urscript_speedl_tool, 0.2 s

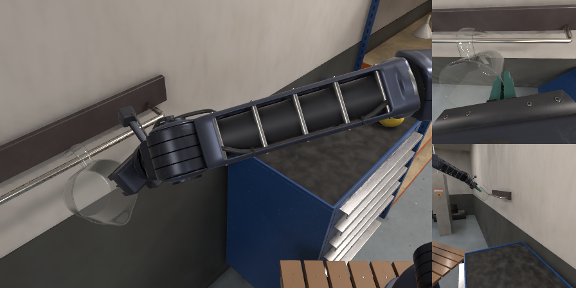R -186 497 504, -57 66 49, 56 -12 82, 3. Camera 899, 0 65 76, 100 1 0

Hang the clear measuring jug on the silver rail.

speedl(in_tool([0.002, -0.006, 0.003, 0.00, 0.00, 0.00]), a=5)
rq_move(254)
